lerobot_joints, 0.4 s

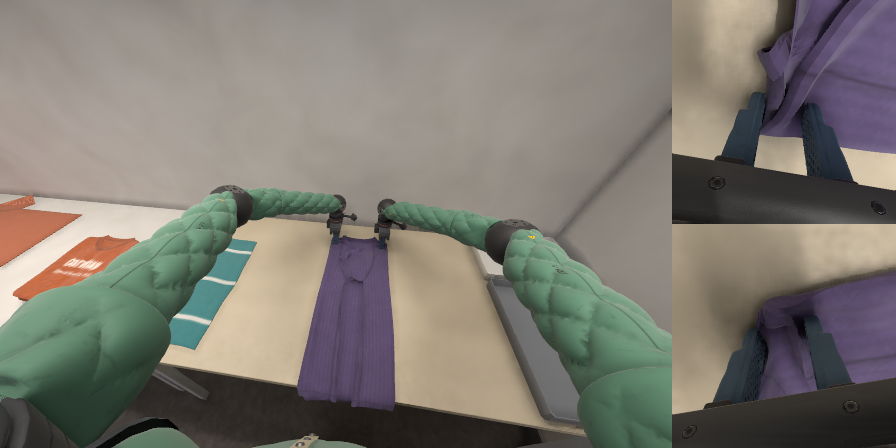R joints 72 17 -101 53 -92 70 -53, 945 -109 15, -8 0 -100, -100 0 8, 33. L joints 76 16 -111 52 98 -66 -54, 947 118 15, -9 0 -100, -100 1 9, 30. Torso joints 855. Base. Camera 152 11 822, 75 10 -66, 13 -99 0
{"right_j1.pos": 71.9, "right_j2.pos": 16.8, "right_j3.pos": -101.0, "right_j4.pos": 52.6, "right_j5.pos": -91.8, "right_j6.pos": 69.9, "right_j7.pos": -52.7, "right_grip.pos": 30, "left_j1.pos": 76.1, "left_j2.pos": 16.1, "left_j3.pos": -111.3, "left_j4.pos": 52.3, "left_j5.pos": 97.7, "left_j6.pos": -65.6, "left_j7.pos": -54.5, "left_grip.pos": 28, "t1.pos": 854.6, "forward.pos": 0.0, "left.pos": 0.0, "turn_left.pos": 0.0}

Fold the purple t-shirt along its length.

{"right_j1.pos": 71.6, "right_j2.pos": 16.7, "right_j3.pos": -100.9, "right_j4.pos": 52.4, "right_j5.pos": -90.7, "right_j6.pos": 71.8, "right_j7.pos": -53.2, "right_grip.pos": 17, "left_j1.pos": 75.7, "left_j2.pos": 15.9, "left_j3.pos": -110.7, "left_j4.pos": 51.6, "left_j5.pos": 99.0, "left_j6.pos": -67.7, "left_j7.pos": -55.6, "left_grip.pos": 16, "t1.pos": 854.1, "forward.pos": 0.1, "left.pos": 0.0, "turn_left.pos": 0.0}
